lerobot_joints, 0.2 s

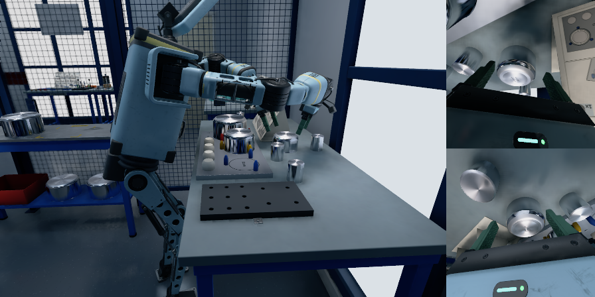R joints 98 30 -71 53 92 -98 77, 604 -257 108, -18 25 -95, -81 -58 0, 101. L joints 119 -4 -112 77 -87 49 27, 521 -140 102, 24 -33 -91, 82 58 0, 101. Torso joints 461. Base. Camera -148 -1092 406, 37 86 -34, 92 -40 -1
{"right_j1.pos": 97.7, "right_j2.pos": 29.7, "right_j3.pos": -71.4, "right_j4.pos": 52.8, "right_j5.pos": 91.5, "right_j6.pos": -97.7, "right_j7.pos": 77.1, "right_grip.pos": 91, "left_j1.pos": 118.6, "left_j2.pos": -3.5, "left_j3.pos": -112.3, "left_j4.pos": 76.7, "left_j5.pos": -86.8, "left_j6.pos": 48.5, "left_j7.pos": 27.1, "left_grip.pos": 92, "t1.pos": 460.8, "forward.pos": 0.0, "left.pos": 0.0, "turn_left.pos": 0.0}

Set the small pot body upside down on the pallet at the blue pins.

{"right_j1.pos": 96.9, "right_j2.pos": 30.0, "right_j3.pos": -71.3, "right_j4.pos": 53.6, "right_j5.pos": 91.2, "right_j6.pos": -96.7, "right_j7.pos": 77.1, "right_grip.pos": 60, "left_j1.pos": 118.1, "left_j2.pos": -3.6, "left_j3.pos": -112.7, "left_j4.pos": 76.6, "left_j5.pos": -87.3, "left_j6.pos": 48.1, "left_j7.pos": 27.3, "left_grip.pos": 60, "t1.pos": 460.8, "forward.pos": 0.0, "left.pos": -0.1, "turn_left.pos": 0.0}
